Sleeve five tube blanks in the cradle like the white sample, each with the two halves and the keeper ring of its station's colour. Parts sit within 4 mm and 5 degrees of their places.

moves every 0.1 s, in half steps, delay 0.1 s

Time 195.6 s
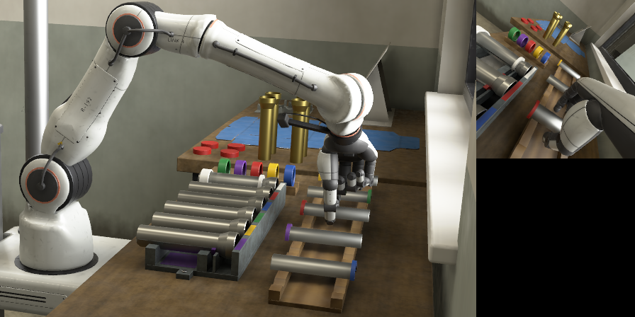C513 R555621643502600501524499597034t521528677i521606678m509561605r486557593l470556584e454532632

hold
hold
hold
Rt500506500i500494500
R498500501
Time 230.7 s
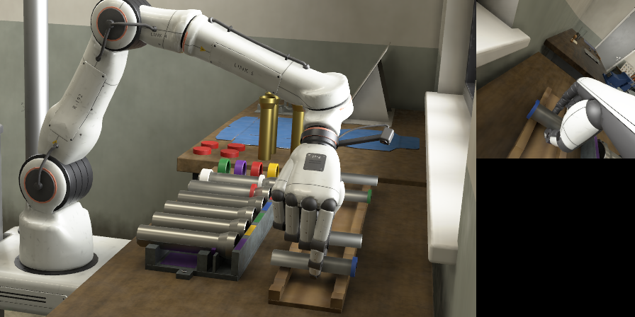C513 R536617561498600499477499403021t521536676i522594678m509562590r486559580l469559573e446529631

R496444506
R491440513
R478450534
R471462555
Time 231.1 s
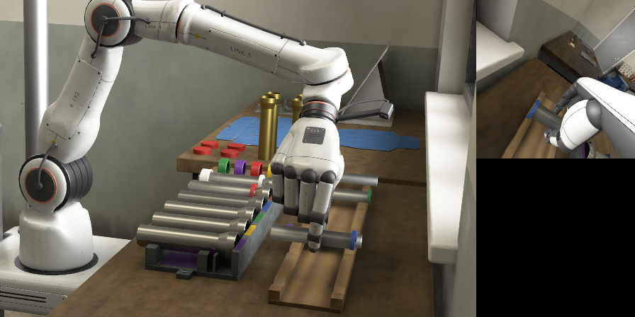C513 R534606564498600499477499403021t521536676i522594678m509564590r486560580l469560573e442527633

R466472569
R466480569
R464484570501500502500
R462484570
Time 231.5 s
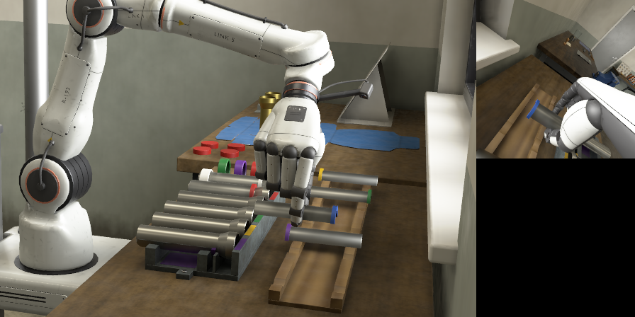C513 R527601579498600499477498403021t521536676i522594678m509564590r486560580l469560573e431523639

R459484569
R459484569
R461486569
R459490569
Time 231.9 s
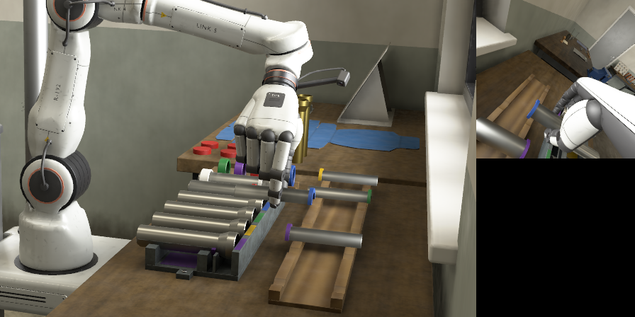C513 R519598594499600498477498403021t521536676i522594678m509564590r486560580l469560573e421521642

R459494568
R457498568
R455500569
R454500567
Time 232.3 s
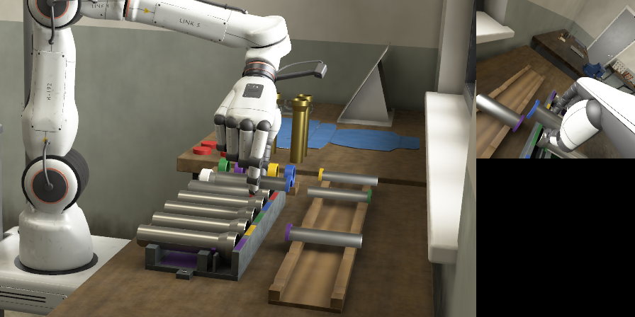C513 R509598610499600498477498403021t521536676i522594678m509564590r486560580l469560573e411521643

R453500570505500502500
R455500569
R454500567
R456502562
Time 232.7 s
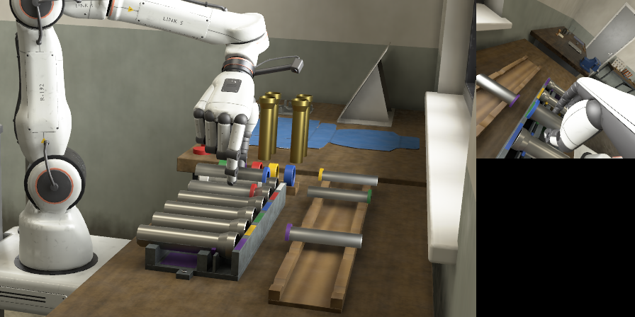C513 R499598625499600499478499403021t521536676i522594678m509564590r486560580l469560573e403521641

R463516554
R473530541505500502500
R484538523
R494538507503500501500
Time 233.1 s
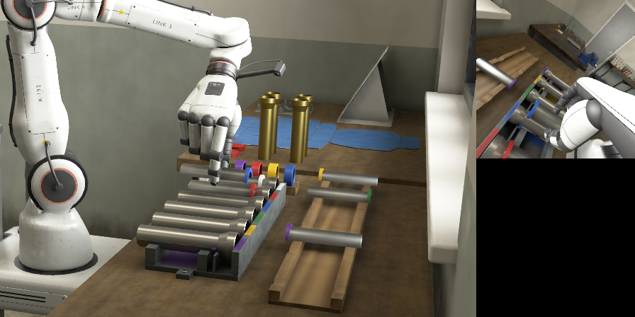C513 R493603634499600500478500403021t521536676i522594678m509564590r486560580l469560573e400522639

R498534501
R499522498
R499510498
hold
